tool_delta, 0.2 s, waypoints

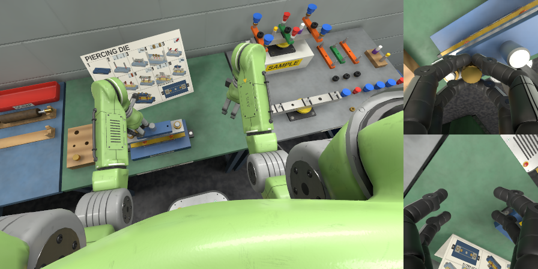R 130 655 398, 0 100 1, -51 1 -86, 60, tips 18 -38 146, 18 38 147, -18 38 147, -18 -38 147. L -254 691 308, 0 100 0, 96 0 -28, 0, tips 19 8 145, 18 -7 145, -18 -6 145, -18 8 146. Base. Head -13 67. Camera 844, 0 92 39, 100 0 0

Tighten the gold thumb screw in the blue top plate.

R500500500500500500501t500500500i500500500m500500500r500499500 L500500498500500505520t500511501i500489501m500487501r500510501 B500500500 E500500
